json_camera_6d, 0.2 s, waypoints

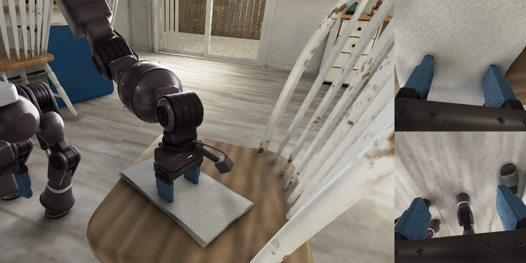R -320 121 385, -5 88 47, -35 42 -83, 94. L -40 116 548, -5 88 47, -65 33 -69, 70. Camera 836, 5 -88 -47
{"right": {"position": [-0.320, 0.121, 0.385], "rotation": [0.935, 0.208, -0.289, -0.352, 0.425, -0.834], "gripper": 0.094}, "left": {"position": [-0.040, 0.116, 0.548], "rotation": [0.759, 0.339, -0.556, -0.649, 0.329, -0.686], "gripper": 0.070}}

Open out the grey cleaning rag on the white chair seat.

{"right": {"position": [-0.320, 0.121, 0.385], "rotation": [0.935, 0.208, -0.288, -0.352, 0.425, -0.834], "gripper": 0.094}, "left": {"position": [-0.047, 0.122, 0.545], "rotation": [0.873, 0.267, -0.408, -0.485, 0.390, -0.783], "gripper": 0.070}}
